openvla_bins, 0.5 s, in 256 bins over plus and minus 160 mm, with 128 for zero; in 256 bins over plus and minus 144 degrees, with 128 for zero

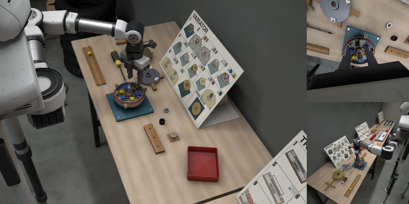R -73 -95 1507, -3 69 72, 77 47 -42, 40. Base. Camera 1982, 3 -70 -72

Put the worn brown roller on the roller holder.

128 139 140 128 128 128 45 128 128 128
